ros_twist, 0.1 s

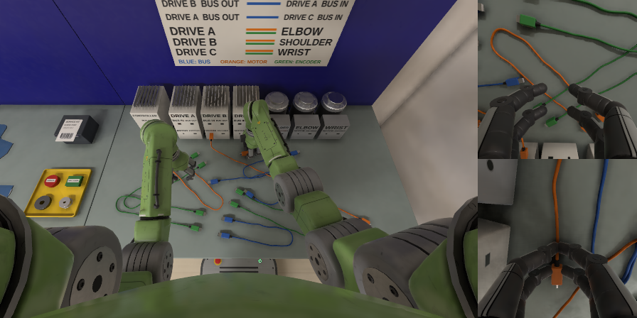R 557 -53 857, -1 2 -100, -96 -29 1, 0, tips 19 -3 147, 18 6 147, -18 12 145, -18 -14 146. L 412 211 944, 2 0 -100, 1 100 0, 29, tips 19 22 147, 18 -22 147, -18 -23 147, -18 23 146. Base. Head 0 62. Camera 97 1 1650, 47 0 -88, 0 -100 0

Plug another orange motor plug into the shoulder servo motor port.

right_twist: {linear: {x: -0.025, y: -0.023, z: 0.087}, angular: {x: -0.01, y: 0.02, z: -0.31}}
right_gripper: {position: 0.000}
right_thumb: {thumb_x: 0.000, thumb_y: 0.000, thumb_z: 0.000}
right_index: {index_x: 0.000, index_y: 0.000, index_z: 0.000}
right_middle: {middle_x: 0.000, middle_y: 0.000, middle_z: 0.000}
right_ring: {ring_x: 0.000, ring_y: 0.000, ring_z: 0.000}
left_twist: {linear: {x: 0.000, y: 0.000, z: 0.000}, angular: {x: 0.00, y: 0.00, z: 0.00}}
left_gripper: {position: 0.029}
left_thumb: {thumb_x: 0.000, thumb_y: 0.000, thumb_z: 0.000}
left_index: {index_x: 0.000, index_y: 0.000, index_z: 0.000}
left_middle: {middle_x: 0.000, middle_y: 0.000, middle_z: 0.000}
left_ring: {ring_x: 0.000, ring_y: 0.000, ring_z: 0.000}
cmd_vel: {linear: {x: 0.000, y: 0.000}, angular: {z: 0.00}}
head: {pan: 0.00, tilt: 0.00}
